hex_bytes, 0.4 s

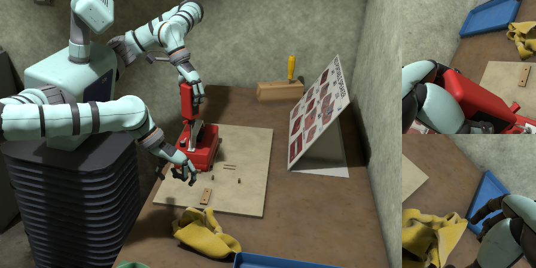R -69 598 793, 0 100 0, 95 0 -33, 42, tips 13 2 98, 13 76 99, 6 36 62. L -38 514 1078, 1 100 -1, -71 1 70, 37, tips 13 -13 104, 20 -62 105, 6 -62 105. Base. Camera 769, -1 50 86, 100 1 0

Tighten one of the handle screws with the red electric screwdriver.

8008008008008008007B8800800800800800800800800800800800800800800800BB68087A67D97F982C7F27F681C7F3800800800
